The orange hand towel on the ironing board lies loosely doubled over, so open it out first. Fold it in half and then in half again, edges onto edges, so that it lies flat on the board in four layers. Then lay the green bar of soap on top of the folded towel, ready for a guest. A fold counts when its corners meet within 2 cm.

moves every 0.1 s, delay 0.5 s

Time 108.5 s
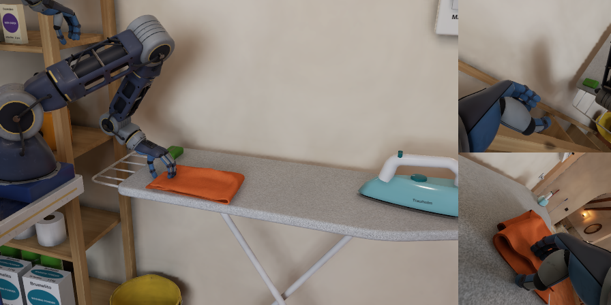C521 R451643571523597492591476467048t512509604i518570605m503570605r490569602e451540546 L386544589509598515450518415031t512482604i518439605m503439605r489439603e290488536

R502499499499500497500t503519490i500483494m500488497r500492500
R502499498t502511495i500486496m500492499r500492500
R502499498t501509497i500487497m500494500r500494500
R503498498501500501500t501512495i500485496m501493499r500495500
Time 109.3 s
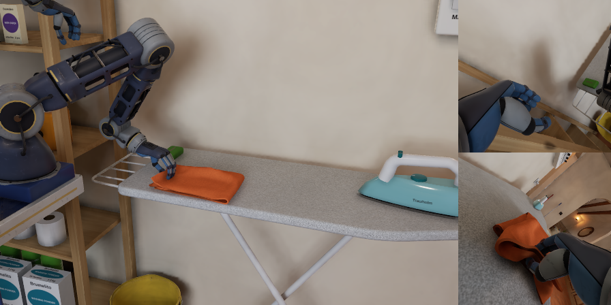C521 R454643570530595489589468467002t514539599i517554604m503554603r490555602e450542549 L386544589509598515450518415031t512482604i518439605m503439605r489439603e290488536

R503498497503500508500t503527483i498476489m500488495r500497500e505493480
R503498498503500507500t505527482
R502499498502500504500i501475489m501488495
R502499498t504528481i499474488r500499499
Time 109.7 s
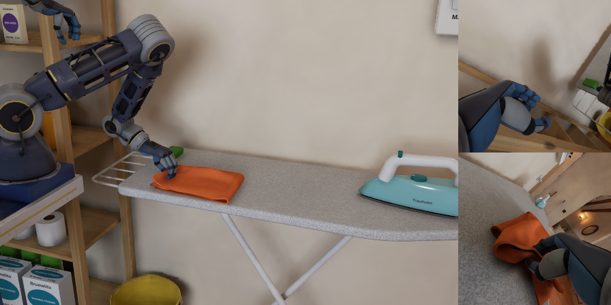C521 R455642570525596491591474467001t516538600i520552605m504552604r489551603e451540546 L386544589509598515450518415031t512482604i518439605m503439605r489439603e290488535

Rr500499499
R500499499m500487494r500498500
Ri498474487
Rm501487494
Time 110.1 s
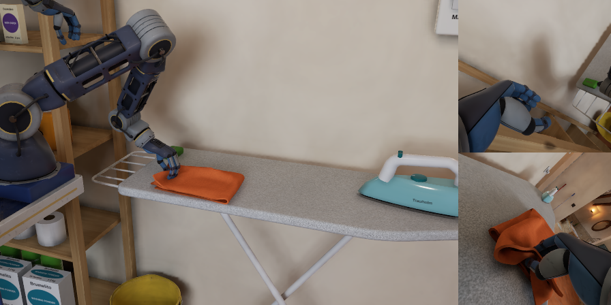C521 R456642569515599495593484466001t514539600i517553605m503551605r489547603e453536538 L386544589509598515450518415031t512482604i518439605m503439605r489439603e290488536

Rt503529480i498473487
R500498499
R500494499
R501488498
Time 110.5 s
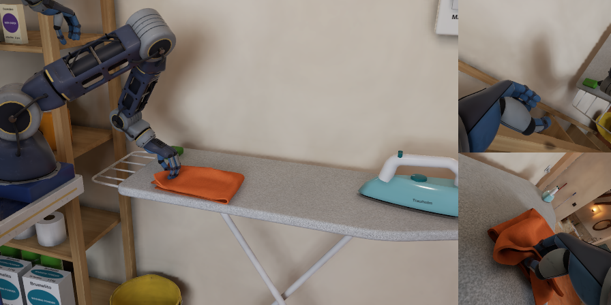C521 R457642569514599496593485466000t515539601i519553605m503551605r489546602e453536537 L386544589509598515450518415031t512482604i518439605m503439605r489439603e290488536

R504482498m500487494
R505480497e495484487
R502487498
R500495499r500499500
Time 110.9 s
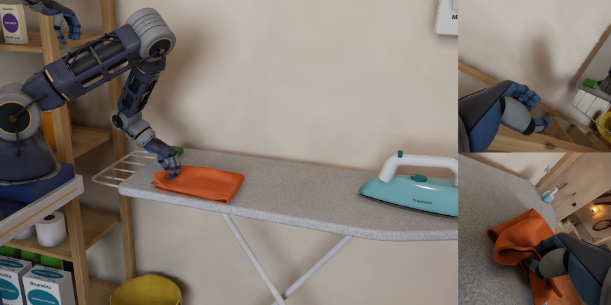C521 R457642569514599496593485466000t515539601i518553606m504550605r489545603e453535537 L386544589509598515450518415031t512482604i518439605m503439605r489439603e290488536

Rt504530480
hold
Ri499472487
R500498499
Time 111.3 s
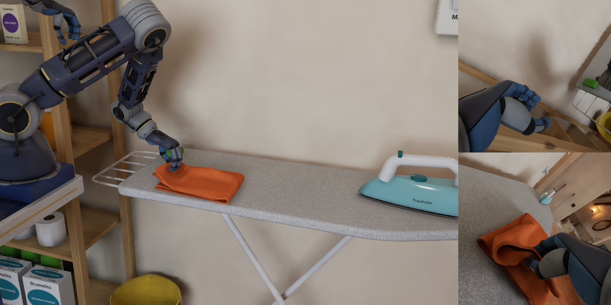C521 R459634568514599496593485466000t515539601i517553606m502550605r489545603e451529533 L386544589509598515450518415031t512482604i518439605m503439605r489439603e290488536

R504491497t504530479m502486493
R509482496i499471486r500499499
R515472493500500501500
R520465492e485472473
R522462491r500499500e483473471
R523464489500500501500e481474473
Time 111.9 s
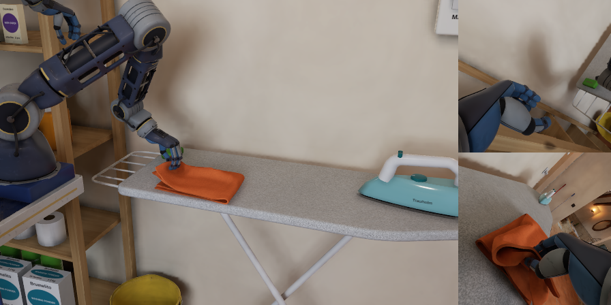C521 R459634568514599496593485466000t515539601i517553606m502550605r489545603e450528532 L386544589509598515450518415031t512482604i518439605m503439605r489439603e290488536

R526466488501500502500e481477474
R528467488501499502500e483481474
R530470487501499503500e486486476
R533473486501499503500e490491478
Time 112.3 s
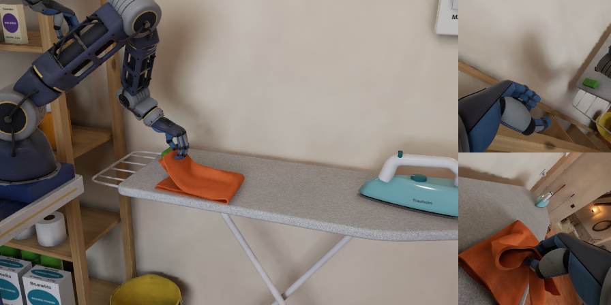C521 R465623566513599496593486466000t515539601i517553606m502550605r489544602e445518523 L386544589509598515450518415031t512482604i518439605m503439605r489439603e290488536

R535478485502499503500
R537485484502499503500
R537493484501499502500
R535500485501499502500e513513487
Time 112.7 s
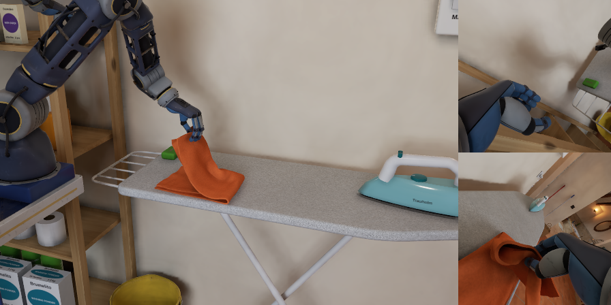C521 R477608561511599496594489467000t515539601i517553606m502550605r489544602e437508511 L386544589509598515450518415031t512482604i518439605m503439605r489439603e290488536

R523507489
R511509494500500500500
R503506498
R500502499
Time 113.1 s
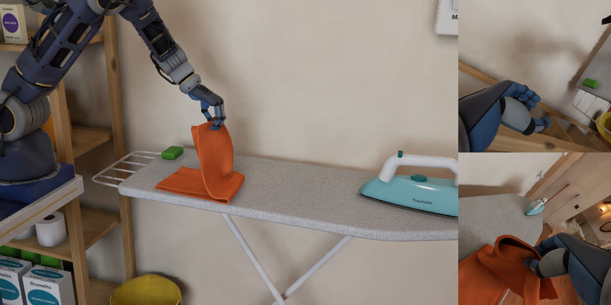C521 R493598556506600499595494468000t515539601i517553606m502550605r489544602e435506503 L386544589509598515450518415031t512482604i518439605m503439605r489439603e290488536

hold
hold
hold
hold
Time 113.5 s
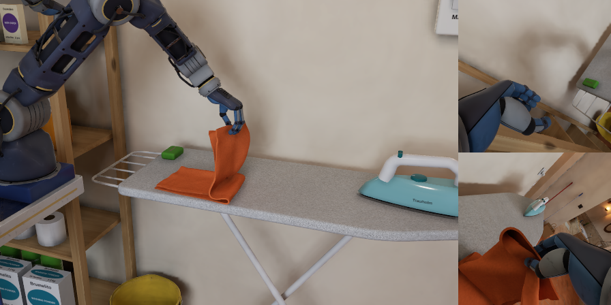C521 R503601551504600499595496469000t515539601i517553606m502550605r489543602e440511499 L386544589509598515450518415031t512482604i518439605m503439605r489439603e290488536

R498498499
hold
hold
hold
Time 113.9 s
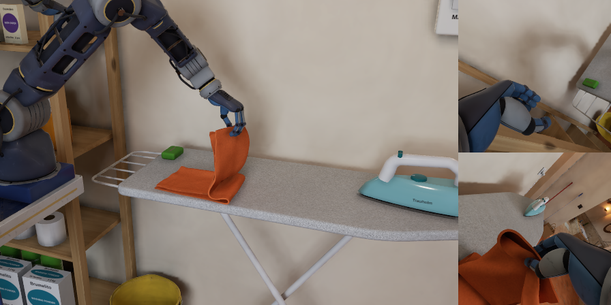C521 R504601551504600499595496469000t515539601i517553606m502550605r489543602e440511499 L386544589509598515450518415031t512482604i518439605m503439605r489439603e290488536

hold
hold
hold
R500498499
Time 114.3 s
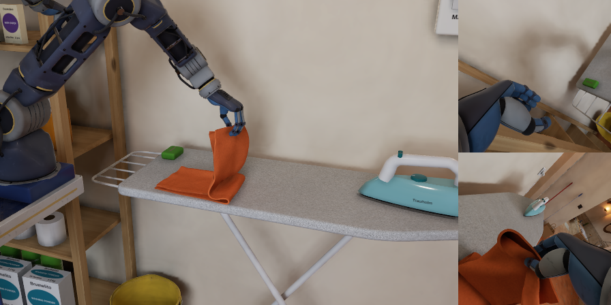C521 R503601551504600499595496469000t515539601i517553606m502550605r489543602e440511499 L386544589509598515450518415031t512482604i518439605m503439605r489439603e290488536

R502492499
R504485498
R506476496
R509471494
R515472493e496497493
R521479491500499500500
R525490489
R526501489500499500500
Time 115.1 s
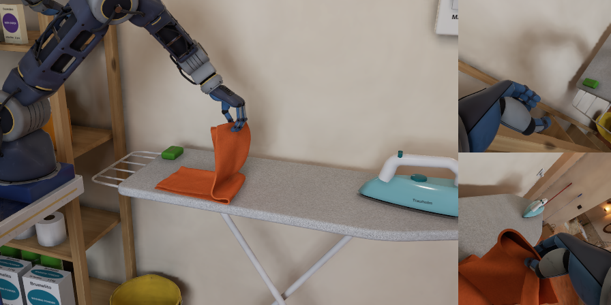C521 R505597551504600499595496469000t515539601i517553606m502550605r489543602e439510499 L386544589509598515450518415031t512482604i518439605m503439605r489439603e290488536

R522512491
R515520493
R507519496
R503512498
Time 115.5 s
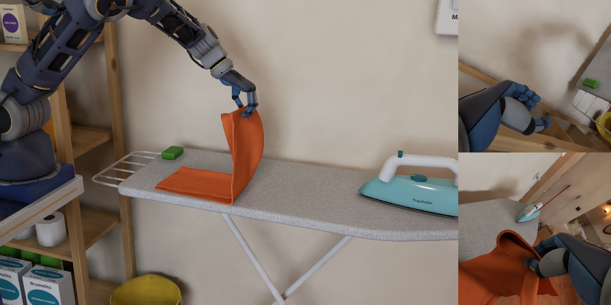C521 R513587548504600499595496470000t515539601i517553606m502550605r489543602e437508496 L386544589509598515450518415031t512482604i518439605m503439605r489439603e290488536

R500505499
hold
hold
hold
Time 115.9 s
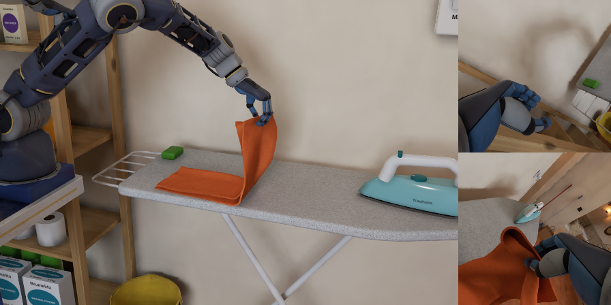C521 R522593545504600499595496470000t515539601i517553606m502550605r489543602e443514496 L386544589509598515450518415031t512482604i518439605m503439605r489439603e290488536

hold
hold
hold
R491500502
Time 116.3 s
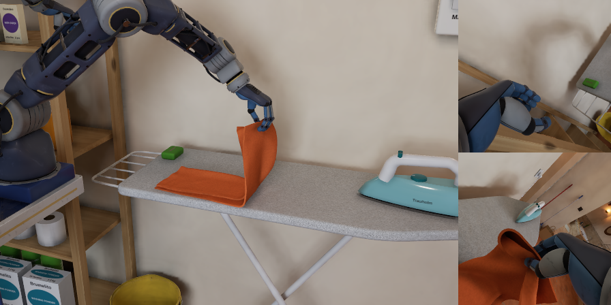C521 R522596545504600499595496470000t515539601i517553606m502550605r489543602e444516496 L386544589509598515450518415031t512482604i518439605m503439605r489439603e290488536

R482502506500500499500e495494501
R472503510500501498500e493491504
R465505513499501498500e490489509
R463508515499501497500e491489513
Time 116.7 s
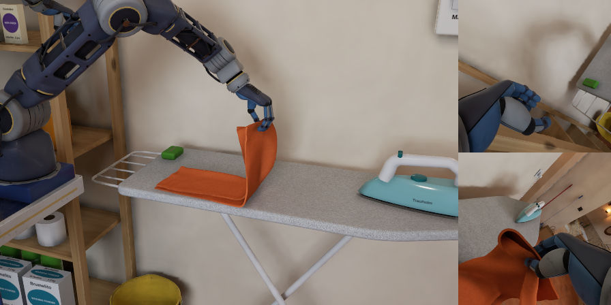C521 R522596544504600499595496470000t515539601i517553606m502550605r489543602e444516496 L386544589509598515450518415031t512482604i518439605m503439605r489439603e290488536

R463511515499501496500e494492514
R463513514498501495500e497496516
R464516514498501495500e501500518
R466518513498501494500e505504521
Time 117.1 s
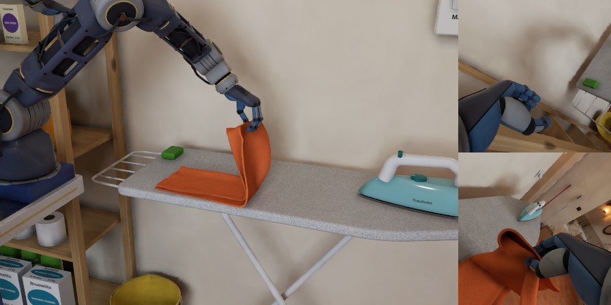C521 R513597548506600499595494469000t515539601i517553606m502550605r489543602e442513497 L386544589509598515450518415031t512482604i518439605m503439605r489439603e291488536

R467520513497501493500e508508524
R469523512497502492500e511513528
R470524512497502492500e514518532
R472524511497501491500e515522535
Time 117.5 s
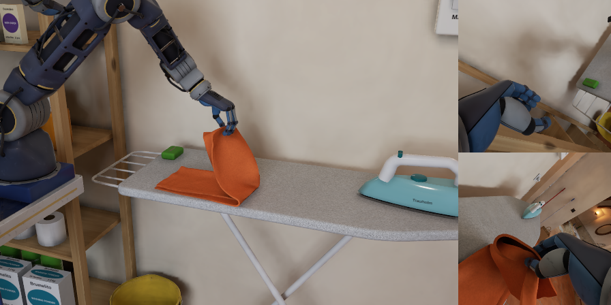C521 R497603555513599496594487469000t515539601i517553606m502550605r489543602e439510503 L386544589509598515450518415031t512482604i518439605m503439605r489439603e291488536

R474524510496500490500e514527538
R476525509496500489500e513532541
R478525508496501488500e510535543
R480524507495501488500
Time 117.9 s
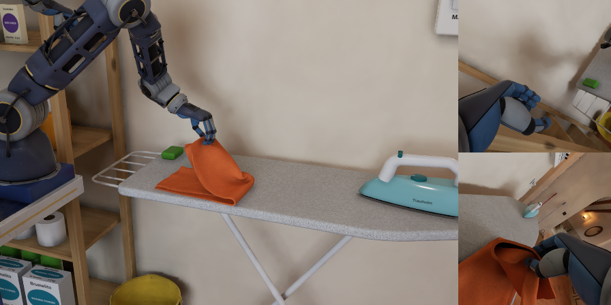C521 R483613560524597492591475467000t515539601i517553606m502550605r489543602e442513514 L386544589509598515450518415031t512482604i518439605m503439605r489439603e290488536

R483522506495500488500t504530479e499534545
R485520505495500488500e491529547
R487517504496500488500e487526544
R491512503497500491500m502485493r500499500e488519532
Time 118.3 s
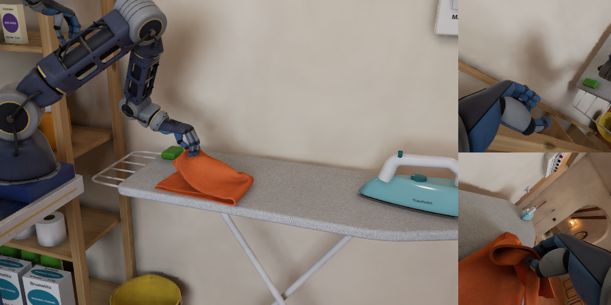C521 R473624565539591487586459469000t515540601i517553606m502550606r489543602e449525530 L386544589509598515450518415031t512482604i518439605m503439605r489439603e290488535

R495507501498500495500e490511520
Ri499470485
R499500499500501499500m501485492
hold
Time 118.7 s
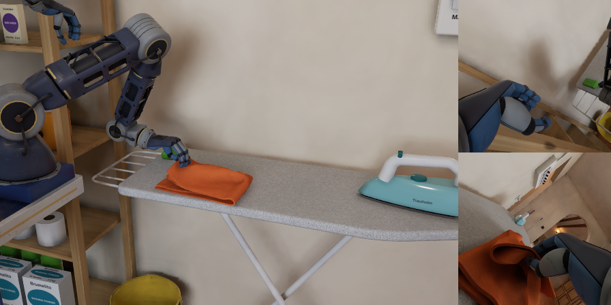C521 R466633567555581480576442472000t515540601i517554606m502550606r489543602e448539550 L386544589509598515450518415031t512482604i518439605m503439605r489439603e290488536

hold
hold
hold
hold
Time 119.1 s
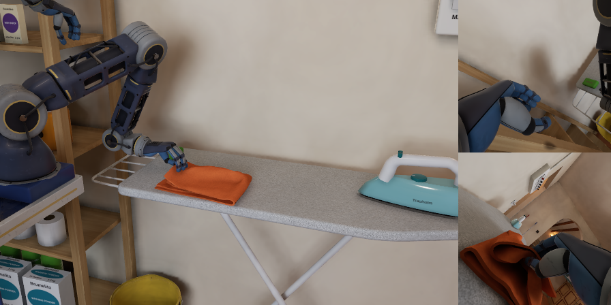C521 R465636568561577478572436474000t515540601i518554606m504550606r489543602e444545560 L386544589509598515450518415031t512482604i518439605m503439605r489439603e290488536

R500500499
hold
R500499499
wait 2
R499494499501500503500e497489497
R499489499502500505500e494479495
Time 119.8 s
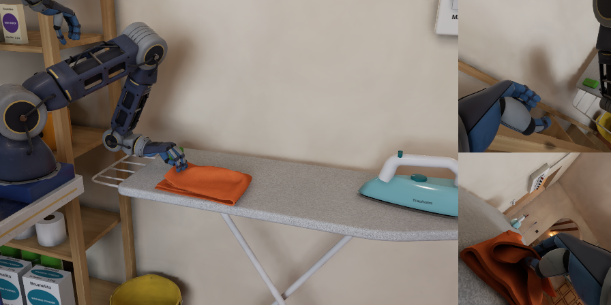C521 R465636568561576478572435473000t515540601i518554606m504550606r489543602e444545560 L386544589509598515450518415031t512482604i518439605m503439605r489439603e290488536

R497490500502500506500e493479495
R494494501502500506500e493484497
R493497501502500504500e494491500
R494499501e497498502
R497500500
hold
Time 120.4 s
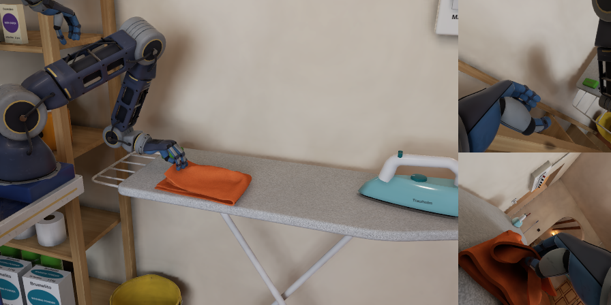C521 R465634568558579479574439472000t515540601i518554606m504550606r489543602e443541559 L386544589509598515450518415031t512482604i518439605m503439605r489439603e290488536

hold
hold
hold
R499498500t503526483i499472487m500486493r500501500
